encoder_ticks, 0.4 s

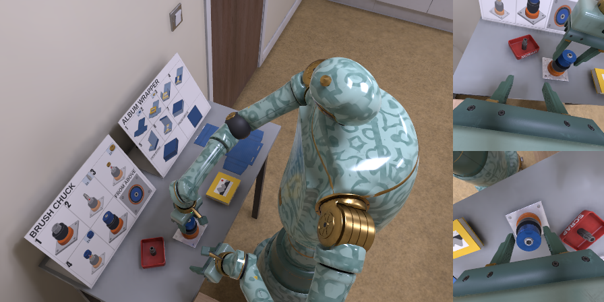R joints 54 0 -73 66 82 -106 126, 445 25 877, -1 0 -100, 52 85 0, 59. L joints 26 56 -68 124 19 -54 -112, 394 171 912, 63 -33 -70, -47 -88 -1, 60. Torso joints 429. Base. Camera 298 652 2137, 2 -60 -80, -100 -4 1
2665,2052,1218,2802,2982,844,3480,59,2341,2685,1278,3456,2263,1430,779,60,429,0,0,2048

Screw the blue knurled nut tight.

2686,2067,1225,2855,3027,786,3530,65,2341,2685,1278,3456,2263,1430,779,60,429,0,0,2048
